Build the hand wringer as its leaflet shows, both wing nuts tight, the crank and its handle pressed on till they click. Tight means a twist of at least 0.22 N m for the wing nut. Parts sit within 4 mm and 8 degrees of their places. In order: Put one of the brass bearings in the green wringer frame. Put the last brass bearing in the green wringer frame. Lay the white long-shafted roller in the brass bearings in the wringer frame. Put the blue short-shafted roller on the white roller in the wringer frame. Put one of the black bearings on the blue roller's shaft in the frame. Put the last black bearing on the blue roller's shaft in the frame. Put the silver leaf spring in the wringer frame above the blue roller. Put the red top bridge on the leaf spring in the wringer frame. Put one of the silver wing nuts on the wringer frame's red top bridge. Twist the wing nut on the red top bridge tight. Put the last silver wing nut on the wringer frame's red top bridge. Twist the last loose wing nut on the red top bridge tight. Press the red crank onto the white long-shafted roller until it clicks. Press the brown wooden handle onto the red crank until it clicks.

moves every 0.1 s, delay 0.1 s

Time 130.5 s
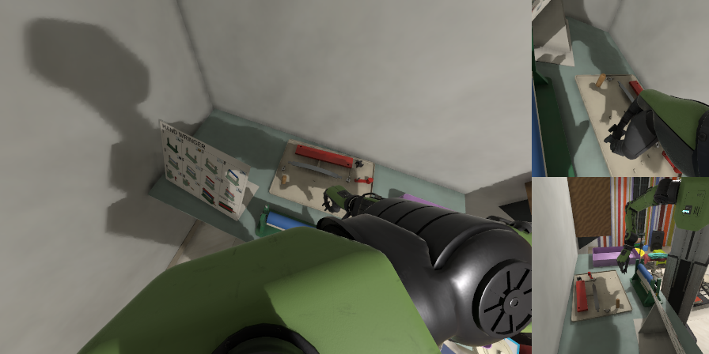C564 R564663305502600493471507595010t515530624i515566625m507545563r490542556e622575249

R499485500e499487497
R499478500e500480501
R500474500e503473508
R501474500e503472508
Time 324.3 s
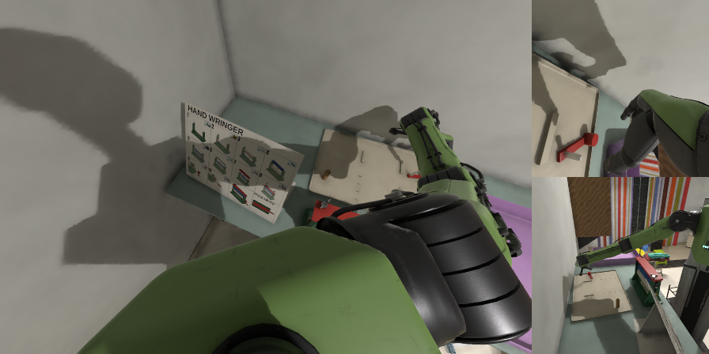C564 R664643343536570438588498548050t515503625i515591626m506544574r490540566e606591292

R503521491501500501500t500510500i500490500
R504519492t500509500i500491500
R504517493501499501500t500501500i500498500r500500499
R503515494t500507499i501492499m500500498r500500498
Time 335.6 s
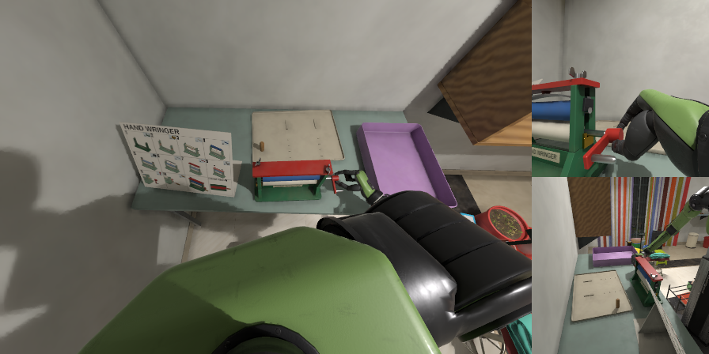C564 R578665335424553539498439579008t513530624i515562625m506545562r490543556e604605252

R497499500
R497499499
R496500499
R495500500
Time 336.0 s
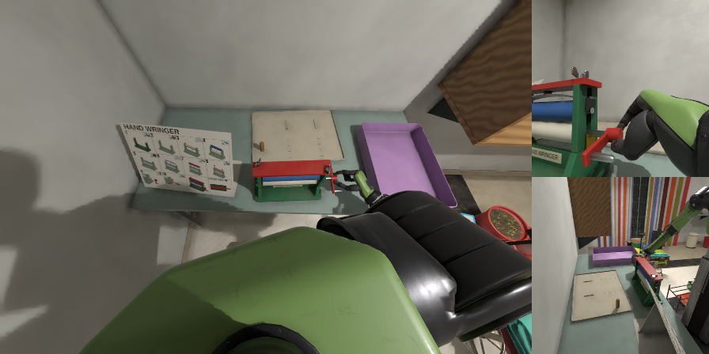C564 R577665335424552539498438579008t514530624i515562625m506545562r490543556e604605252

hold
hold
hold
R498500500501500500500
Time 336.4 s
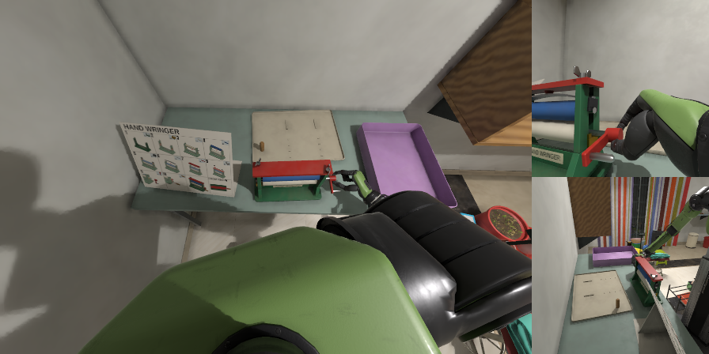C564 R576665335424552539498438579008t515530624i515562625m506545562r490543556e604605251

R496500500
R495500499501500501500
R494500499501500501500
R494500500
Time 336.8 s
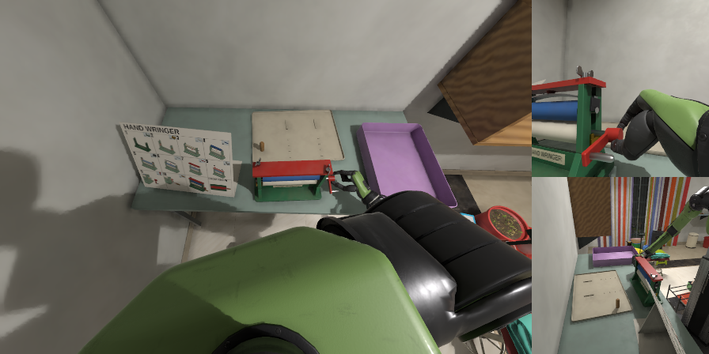C564 R574665335424551540498437578008t515530624i515562625m506545562r490543556e603606251

R495499500
R496499499501500500500
R495499499
R494499499
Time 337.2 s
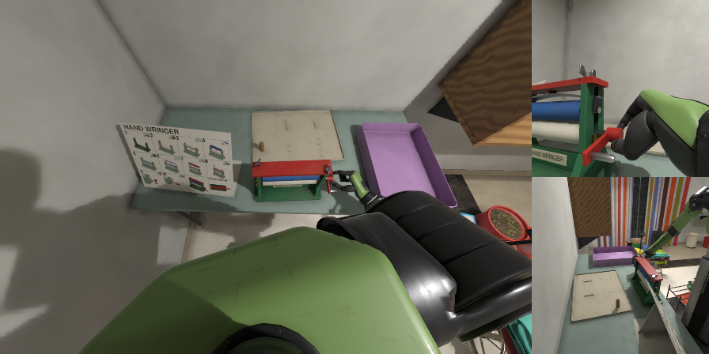C564 R572666335424551540498436577008t514530624i515562625m506545562r490543556e602607250

hold
hold
Rt509533485i507467484
hold
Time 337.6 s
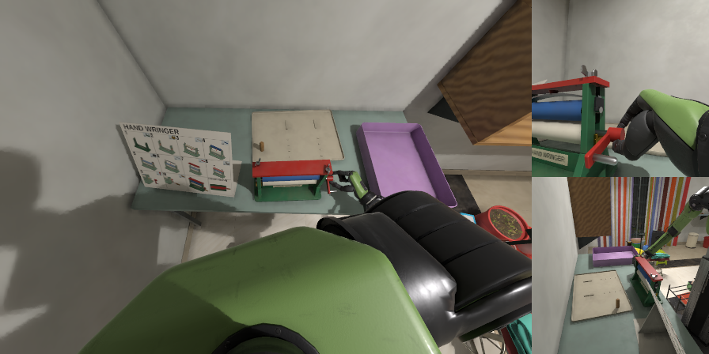C564 R572666335424551540498436577008t512531623i515562625m506545562r490543556e602607250

hold
R498499500
R499499500
R499499500
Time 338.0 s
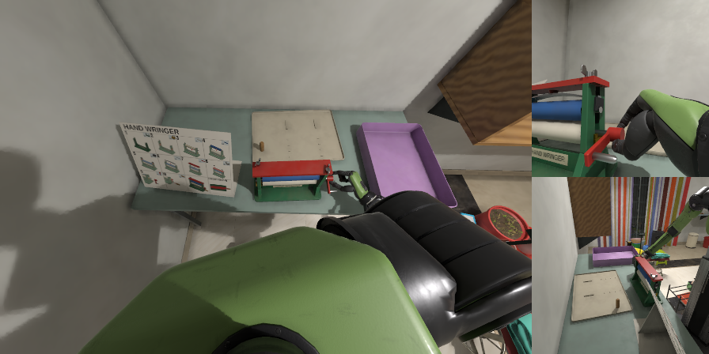C564 R572666335424551540498436577008t513531623i515562625m506545562r490543556e602607250

R500499501
hold
hold
hold
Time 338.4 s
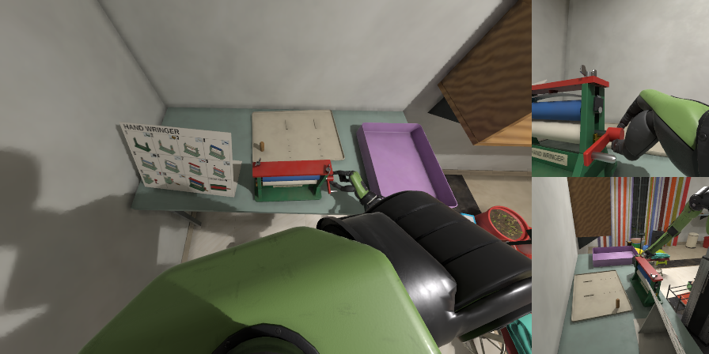C564 R572666335424551540498436577008t514531623i515562625m506545562r490543556e602607250

R500499500
R501499500
R502499500t509534485
hold
hold
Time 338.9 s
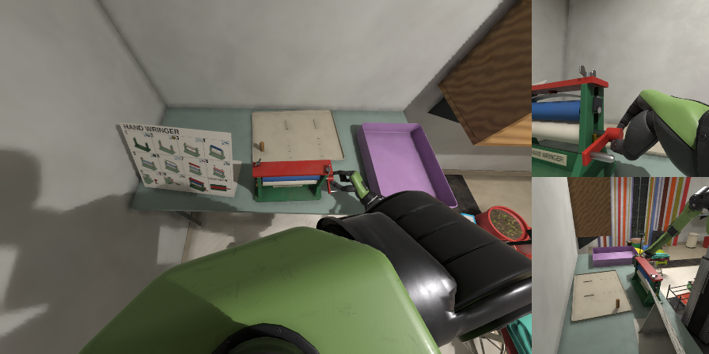C564 R573665335424551540498436577009t515530624i515562625m506545562r490543556e602606250

hold
R501500500
hold
hold
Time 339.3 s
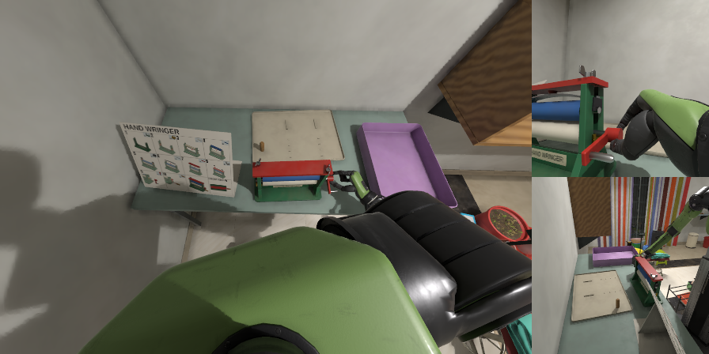C564 R573665335424551540498436577009t516530624i515562625m506545562r490543556e602606250

R500499499
hold
hold
R500500500
Rt504522492i503480492
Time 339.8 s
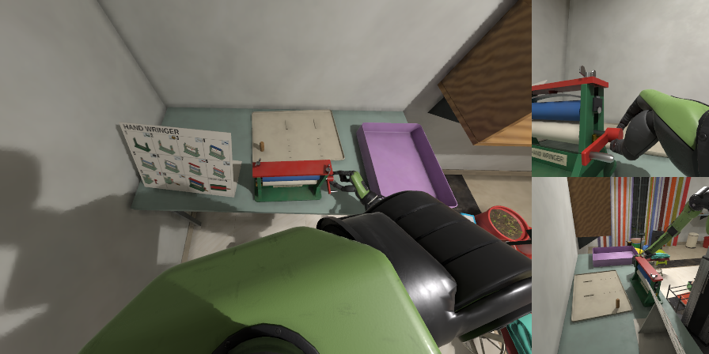C564 R573665335424551540498436577009t516530624i515562625m506545562r490543556e602606250

R501500500t501504499i501496499
Rt500499500i500501500
Rt501498500i500502500
Rt501497500i500503500
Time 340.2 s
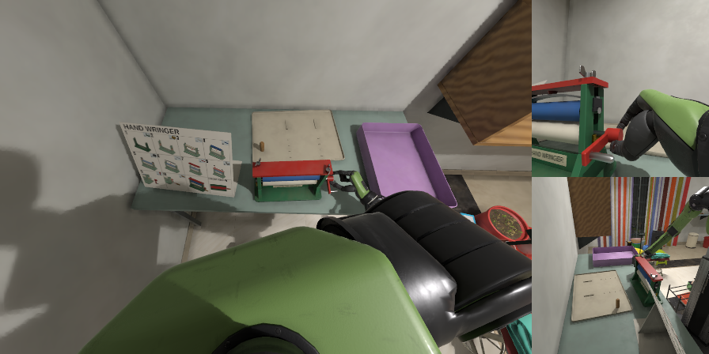C564 R573665335424551540498436577011t515528624i515563626m506545562r490543556e602607251

R501501500t501495500i500506500m500500502r500499501
Rt500489500i500512500r500499505
R500500500t499492500i500510500m500498507r500497506
Rm500498508r500498507
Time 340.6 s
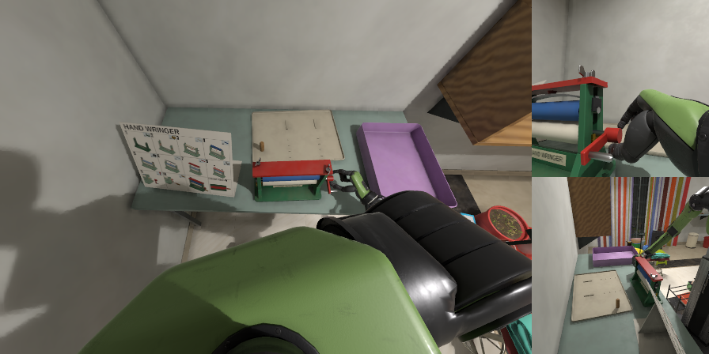C564 R573665335424551541498436577021t516522624i515571626m506545564r490542558e602607251

Rm500499507r500499505
R502499499m500501505
R509497498500499500500
R514495497500498500500r500500501
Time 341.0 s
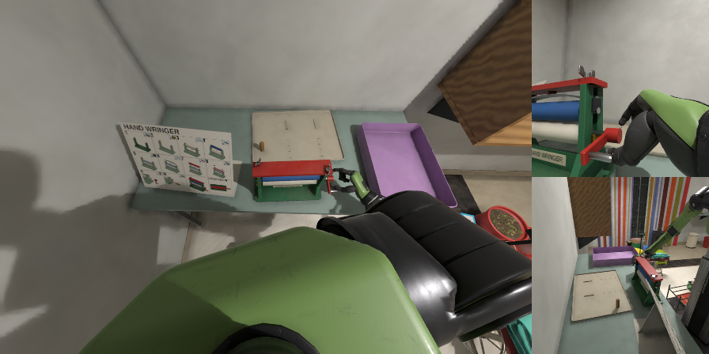C564 R574665335424551540498436577028t515517624i515577626m506543573r490540565e602606251

R516494496500497501500
R518494495500497501500
R521492495500497501500
R522489496500496501500
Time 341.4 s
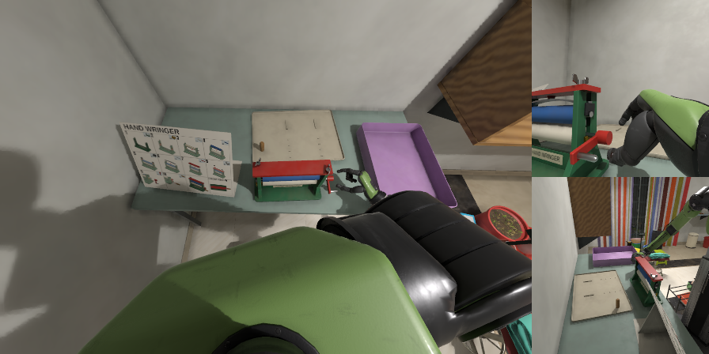C564 R581663333422550537496436577029t515517624i515577626m506544574r490540566e605604253

R519485497501495501500
R512485497501495502500
R505491498
hold
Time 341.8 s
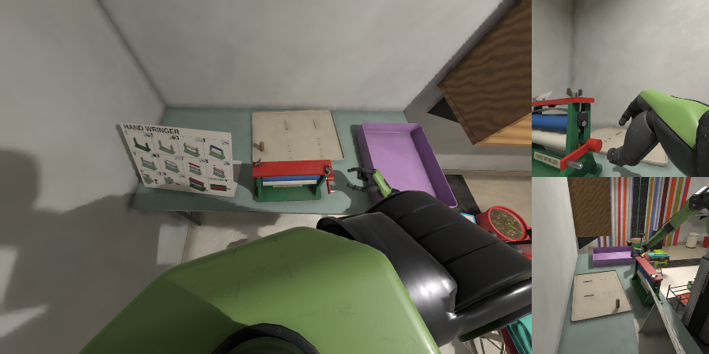C564 R589657332419548533492435576029t515517624i515577626m506544574r490540566e608600257

R500499500500500500500
hold
B503500500
B513500500
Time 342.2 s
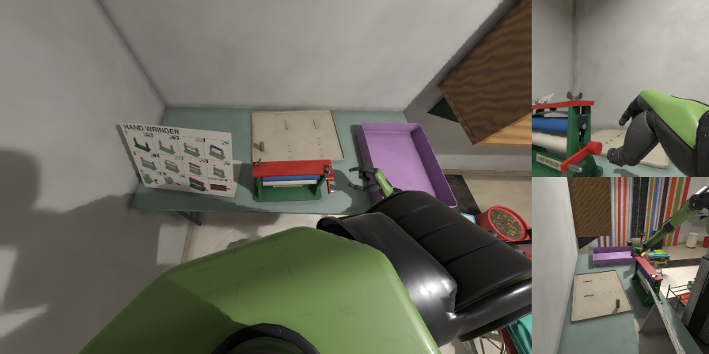C564 R589656332418548532491435576029t515517624i515577626m506544574r490540566e609600257

B528500500
B541500500
B550500501
B553500501
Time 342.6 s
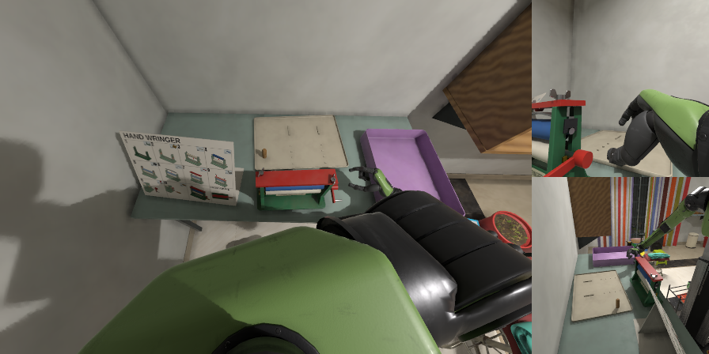C564 R589656332418548532492435576029t515517624i515577626m506544574r490540566e609600255

B550500500
B541500500
B528500500
hold
